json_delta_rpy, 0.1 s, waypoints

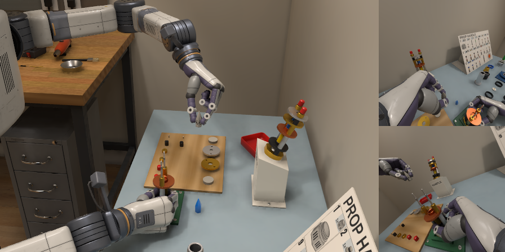R 539 -107 864, 5 93 -36, 99 -1 12, 7, tips 22 31 124, 17 63 125, 6 43 72, -10 40 64, -21 39 58. L 612 -14 1022, -14 -56 -82, -96 28 -3, 2, tips 15 -34 124, 16 -58 126, 7 -45 63, -10 -43 56, -22 -42 51. Base. Camera 677 -840 1475, -9 86 -50, 99 11 1

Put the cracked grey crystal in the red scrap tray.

{"right": {"position": {"x": -0.1, "y": -0.3, "z": -13.1}, "rotation": {"roll": -1.3, "pitch": 0.8, "yaw": 0.1}, "grip": 0.09, "thumb": {"thumb_x": -7.3, "thumb_y": -1.3, "thumb_z": 0.3}, "index": {"index_x": -1.9, "index_y": 0.4, "index_z": 0.1}, "middle": {"middle_x": 0.9, "middle_y": 0.1, "middle_z": -1.3}, "ring": {"ring_x": -0.1, "ring_y": 0.2, "ring_z": -0.2}, "little": {"little_x": 0.1, "little_y": 0.4, "little_z": -0.5}}, "left": {"position": {"x": 54.3, "y": 60.6, "z": -17.0}, "rotation": {"roll": 0.0, "pitch": -0.1, "yaw": 6.6}, "grip": 0.01, "thumb": {"thumb_x": 3.3, "thumb_y": -11.9, "thumb_z": -3.4}, "index": {"index_x": 2.0, "index_y": 12.4, "index_z": -4.3}, "middle": {"middle_x": -0.1, "middle_y": 1.0, "middle_z": 1.1}, "ring": {"ring_x": -0.1, "ring_y": -0.3, "ring_z": -0.2}, "little": {"little_x": 0.6, "little_y": 0.9, "little_z": 0.6}}, "base": {"forward": -0.4, "left": 0.0, "turn_left": 0.0}}
